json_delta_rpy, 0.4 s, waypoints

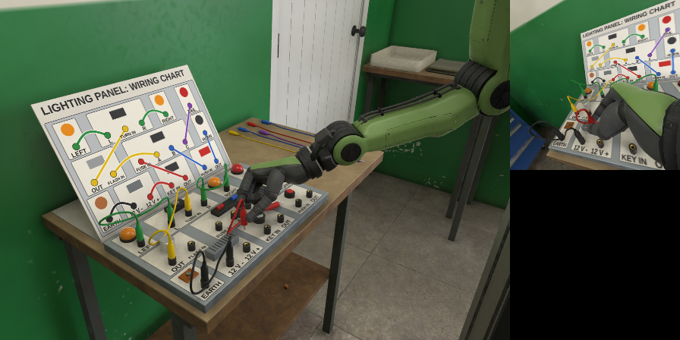R 463 -163 920, 56 53 -64, 68 -73 -1, 0, tips 16 38 124, 16 59 126, 7 45 63, -10 43 55. Camera 559 436 1332, -16 -87 -47, -98 18 1

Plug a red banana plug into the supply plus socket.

{"arm": {"position": {"x": -3.8, "y": 4.4, "z": -2.2}, "rotation": {"roll": 0.0, "pitch": 0.0, "yaw": 0.2}, "thumb": {"thumb_x": 1.2, "thumb_y": 14.4, "thumb_z": -5.0}, "index": {"index_x": 2.0, "index_y": -13.7, "index_z": -4.8}, "middle": {"middle_x": 0.0, "middle_y": 0.0, "middle_z": 0.1}, "ring": {"ring_x": 0.0, "ring_y": -0.8, "ring_z": 0.5}}}
